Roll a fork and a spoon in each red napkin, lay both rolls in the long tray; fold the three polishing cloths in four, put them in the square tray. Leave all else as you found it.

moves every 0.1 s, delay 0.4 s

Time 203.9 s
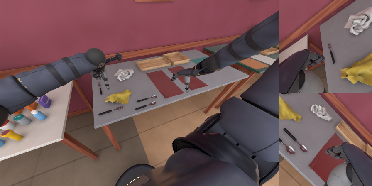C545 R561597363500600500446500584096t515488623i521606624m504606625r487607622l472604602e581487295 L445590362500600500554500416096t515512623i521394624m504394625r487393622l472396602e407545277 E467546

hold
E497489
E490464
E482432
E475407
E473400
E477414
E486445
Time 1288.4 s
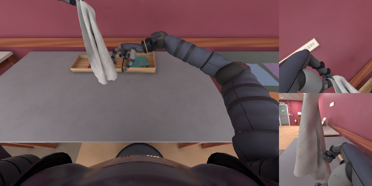C554 R473574349444569454418462543057t515511624i523582625m506583625r490540566l479539559e582561315 L453515345530571564470570436000t515465625i524452625m508451627r490457556l478459551e366539273 E500554

hold
hold
hold
R498501501500498500500
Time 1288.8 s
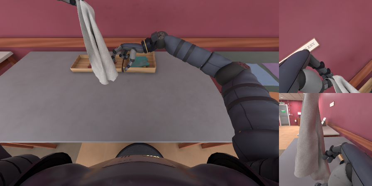C554 R473574349444569454418462543057t515511624i523582625m506583625r490540566l479539559e582561315 L453515345530571564470570436000t515465625i524452625m508451627r490457556l478459551e366539273 E500554

R495501503500495500500
R492501504500492500500
R491502505500491500500
R491502504500492500500
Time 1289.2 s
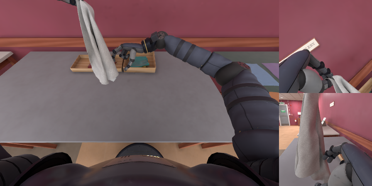C554 R473574349444569454418462543057t515511624i523582625m506583625r490540566l479539559e582561315 L453515345530571564470570436000t515465625i524452625m508451627r490457556l478459551e366539273 E500554

R492502502500493500500
R492503498
R493502495500499500500e494507500
R496501492
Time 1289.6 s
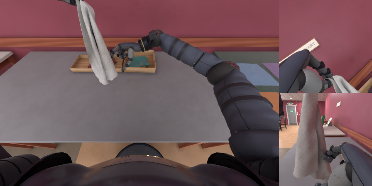C554 R470575351449569448414462534057t515511624i523582625m506583625r490540566l479539559e574562317 L453515345530571564470570436000t515465625i524452625m508451627r490457556l478459551e366539273 E500554

R498501491
R499501491
R500501491
R500501490
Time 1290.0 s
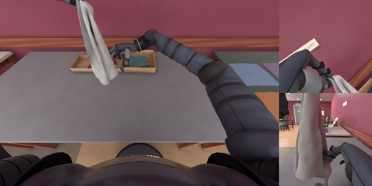C554 R467576350453569445412462529057t515511624i523582625m506583625r490540566l479539559e568564318 L453515345530571564470570436000t515465625i524452625m508451627r490457556l478459551e366539273 E500554

R500500490
R501500493
R501500496
R500500498
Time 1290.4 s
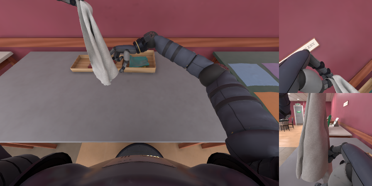C554 R466577346453569445412462529057t515511624i523582625m506583625r490540566l479539559e570566318 L453515345530571564470570436000t515465625i524452625m508451627r490457556l478459551e366540273 E500554

hold
hold
hold
hold
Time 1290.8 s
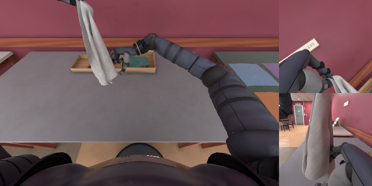C554 R466577343453569445412462529057t515511624i523582625m506583625r490540566l479539559e572566317 L453515345530571564470570436000t515465625i524452625m508451627r490457556l478459551e366540273 E500554

hold
hold
hold
hold
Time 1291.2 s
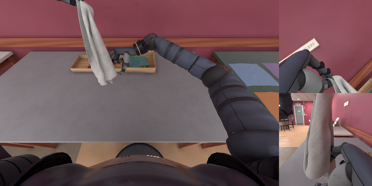C554 R466577343453569445412462529057t515511624i523582625m506583625r490540566l479539559e572566317 L453515345530571564470570436000t515465625i524452625m508451627r490457556l478459551e366540273 E500554

R500499500t500506500i500495500m500495500
R499498500
R499498500t500506500i500495500m500495500
R499498501t500504500i500495500m500495500
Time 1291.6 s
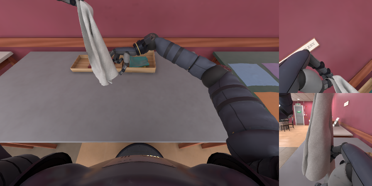C554 R466577343453569445412462529057t515511624i523582625m506583625r490540566l479539559e572566317 L453515345530571564470570436000t515465625i524452625m508451627r490457556l478459551e366540273 E500554

R499498501t500504500i500495500m500495500
R499497500t500504500i500495500m500495500
R499497500t500504500i500495500m500495500
R499498501t500504500i500495500m500496500
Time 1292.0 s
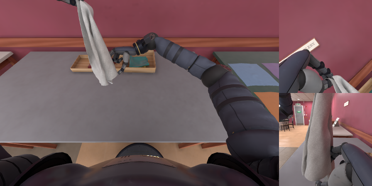C554 R466576343453569445412462529047t515516624i523578626m506578625r490540566l479539559e572566317 L453515345530571564470570436000t515465625i524452625m508451627r490457556l478459551e366540273 E500554

Rt500504500i500495500m500496500
Rt500505500i500495500m500496500
Rt500505500i500495500m500496500
Rt500505500i500494500m500496500
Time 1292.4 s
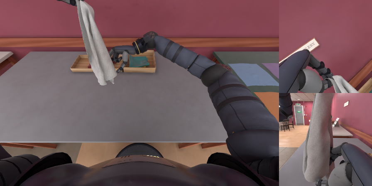C554 R465575343453569445412462529036t515521625i523571626m506572625r490540566l479539559e571565317 L453515345530571564470570436000t515465625i524452625m508451627r490457556l478459551e366540273 E500554

Rt500505500i500494500m500496500
Rt499505500i500494500m500496500
Rt499505500i500494500m500495500
Rt500505500i500494500m500495500
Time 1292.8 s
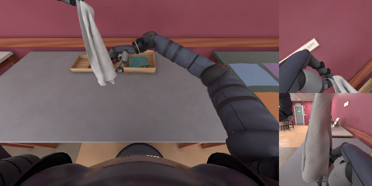C554 R465575343453569445412462529024t515526625i523565626m506567625r490540566l479539559e571565318 L453515345530571564470570436000t515465625i524452625m508451627r490457556l478459551e366540273 E500554

Rt500505500i500494500m500495500
Rt500505500i500494499m500495500
Rt500505500i500493499m500495500
Rt500506500m500495500
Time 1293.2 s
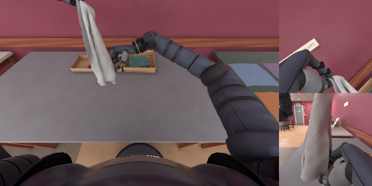C554 R465575343453569445412462529012t515532625i524557626m506561625r490540566l479539559e571565317 L453515345530571564470570436000t515465625i524452625m508451627r490457556l478459551e366540273 E500554

Rt500506500m500495500
Rt500508499m500495500
Rt500508499m500495500
Rt501508497i498497499m500497498
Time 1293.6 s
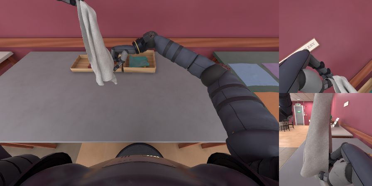C554 R465575343453569445412462529000t515538625i524550625m506555625r490540566l479539559e571565318 L453515345530571564470570436000t515465625i524452625m508451627r490457556l478459551e366540273 E500554

Rt502515495i497493498m499494496r500500498l500500498
Rt502523491i496489495m499489494r500500497
Rt503524492r500500497l500500497
Ri497490496r500500497
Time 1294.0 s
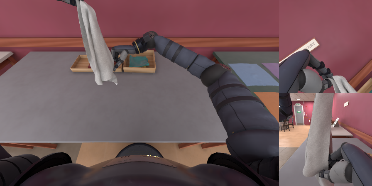C554 R465575344453569445412462529000t514540626i525550626m507551627r490540566l479539559e571565318 L453515345530571564470570436000t515465625i524452625m508451627r490457556l478459551e366540273 E500554

Rr500500497l501501498
Rt502524491m496488494r500500497l501501498
Rt502524491r500500497l500501498
Rl500500498
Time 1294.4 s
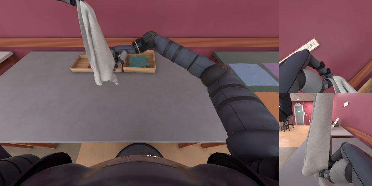C554 R465575344453569445412462529000t514540626i524548625m508550626r490540563l479539557e571565318 L453515345530571564470570436000t515465625i524452625m508451627r490457556l478459551e366540273 E500554

Rr500501497l500500498
Rm503492496l500501498
hold
Rr499501499l500501499
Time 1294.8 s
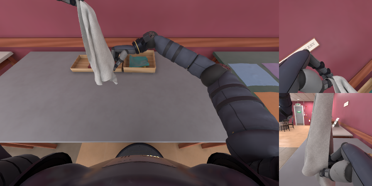C554 R465575343453569445412462529000t514542626i525549625m503548626r490540560l479540554e571565318 L453515345530571564470570436000t515465625i524452625m508451627r490457556l478459551e366540273 E500554

hold
Rr500501499
Rr500502499
hold
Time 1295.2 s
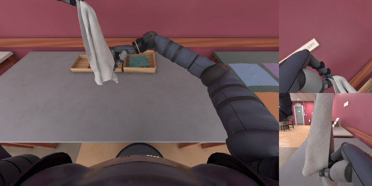C554 R465575344453569445412462529000t515542626i525549625m506548626r490541557l478541552e571565317 L453515345530571564470570436000t515465625i524452625m508451627r490457556l478459551e366540273 E500554

hold
hold
hold
hold
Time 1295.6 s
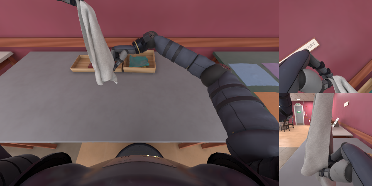C554 R465575343453569445412462529000t515542626i525549625m507548626r490543556l478542551e571565318 L453515345530571564470570436000t515465625i524452625m508451627r490457556l478459551e366540273 E500554

hold
hold
hold
hold
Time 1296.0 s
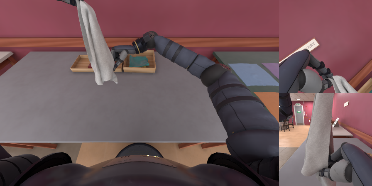C554 R465575343453569445412462529000t515542626i525549625m507548626r490543556l478542551e571565318 L453515345530571564470570436000t515465625i524452625m508451627r490457556l478459551e366540273 E500554

Rt501521492i496491496m498493495r500500501
Rt500507497i499502500m499502498r500500503l500500501
R501500500t500489499i499514501m500516500r500496506l501498506
R502500500t500483499i501519501m500519500r500497508l501498507
Rt500481499i500519499m499520500
Rt500489500i499510499m499509500r500500504l500499503
Rt500496500i499503499
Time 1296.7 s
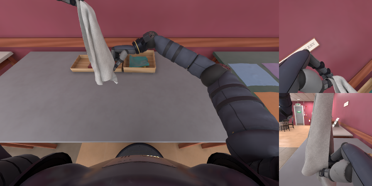C554 R465575343453569445412462529000t515541626i524550625m507549625r490543557l478542551e571565318 L453515345530571564470570436000t515465625i524452625m508451627r490457556l478459551e366540273 E500554

hold
Rt500501500
R500498499
R499496499
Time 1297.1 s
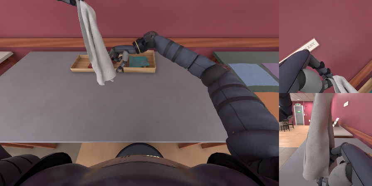C554 R466575344453569445412462529032t515524624i524570626m506571625r490540565l479539559e571565317 L453515345530571564470570436000t515465625i524452625m508451627r490457556l478459551e366540273 E500554

R499494500
R499494499
R499494499
R499494500
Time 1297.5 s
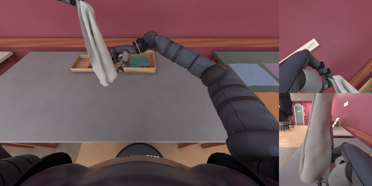C554 R466575343453569445412462529032t515523625i524570625m506570625r490540566l479539559e571565317 L453515345530571564470570436000t515465625i524452625m508451627r490457556l478459551e366540273 E500554

R499495500
hold
hold
hold
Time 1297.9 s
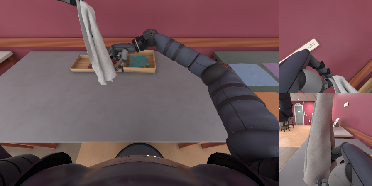C554 R465573343453569445412462529031t515524625i524570625m506570625r490540566l479539559e571564318 L453515345530571564470570436000t515465625i524452625m508451627r490457556l478459551e366540273 E500554

Rt500506500i500496500m500495500
hold
Rt500506500i500496500m500495500
R500499500t500505500i500495500m500495500
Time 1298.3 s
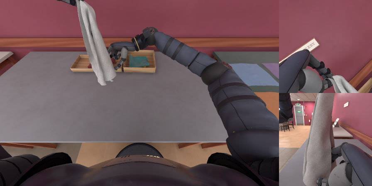C554 R465571343453569445412462529031t515524625i524570625m506570625r490540566l479539559e571563318 L453515345530571564470570436000t515465625i524452625m508451627r490457556l478459551e366540273 E500554

Rt500505500m500495500
Rt500505500i500495500m500495500
Rt500505500i500495500m500495500
Rt500505500i500495500m500495500
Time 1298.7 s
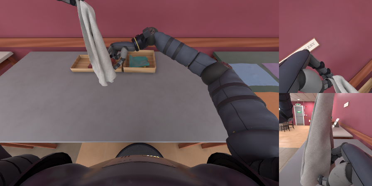C554 R465571343453569445412462529021t515529625i524566625m506566625r490540566l479539559e571563318 L453515345530571564470570436000t515465625i524452625m508451627r490457556l478459551e366540273 E500554

Rt500506500i500495500m500495500
Rt500506500i500495500m500495500
Rt500507500i500495500m500495500
Ri500494500m500494500
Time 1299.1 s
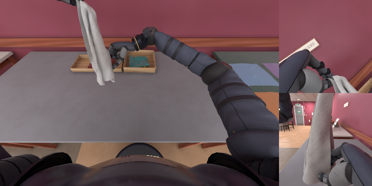C554 R465571343453569445412462529009t515535625i524560625m506559626r490540566l479539559e571563318 L453515345530571564470570436000t515465625i524452625m508451627r490457556l478459551e366540273 E500554

Rt500506499i500494499m500494499
Rm500495498
Rt501514496i498495498m500494497r500500499
Rt501521493i497492497m499491495r500500497l501500498
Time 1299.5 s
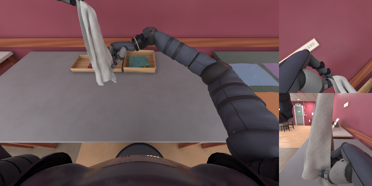C554 R465571343453569445412462529000t515541625i524554626m506554626r490540566l479539559e571563318 L453515345530571564470570436000t515465625i524452625m508451627r490457556l478459551e366540273 E500554

Rt502525491i497490496m499489494
Rr500500497l501500497
Rr500500497
Rr500500497l501500497
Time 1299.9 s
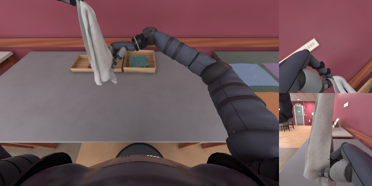C554 R465571343453569445412462529000t515541626i525552626m507552627r490540566l479539559e571563318 L453515345530571564470570436000t515465625i524452625m508451627r490457556l478459551e366540273 E500554

Rr500500497
Rr500500497l500500498
Rr500501497l500500498
Rl500501498
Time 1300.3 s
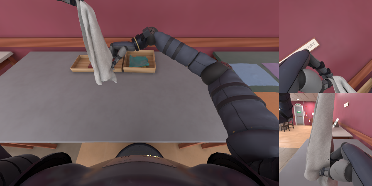C554 R465571343453569445412462529000t516542626i525552626m508552627r490540562l479539556e571563318 L453515345530571564470570436000t515465625i524452625m508451627r490457556l478459551e366540273 E500554

hold
Rr499501499l500501499
Rl500501499
Rr500501499
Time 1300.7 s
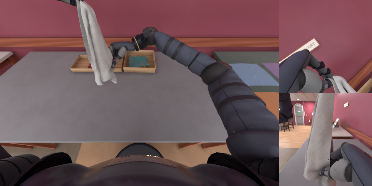C554 R465571343453569445412462529000t516542626i525552626m508552627r490540558l479539553e571563318 L453515345530571564470570436000t515465625i524452625m508451627r490457556l478459551e366540273 E500554

Rr500502499l500501499
hold
hold
hold
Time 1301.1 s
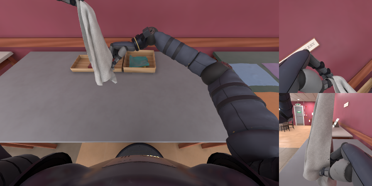C554 R465571343453569445412462529000t516542626i525552626m508552627r490541557l479541552e571563318 L453515345530571564470570436000t515465625i524452625m508451627r490457556l478459551e366540273 E500554

hold
hold
hold
R501499499
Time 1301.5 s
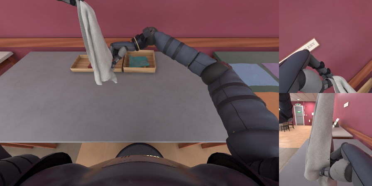C554 R465571343453569445412462529000t516542626i525552626m508552627r490543556l478541551e571563318 L453515345530571564470570436000t515465625i524452625m508451627r490457556l478459551e366540273 E500554

R507497499502503499500 L502501499499499500500
R515493499504507499500e525490495 L503503499499498500500
R523489498505510499500e536484491 L506505498499498501500
R527487497506513498500e541482487 L507506498498498501500
R528487497507513498500 L506506498497497501500
R528487497507513498500 L505507498497497501500
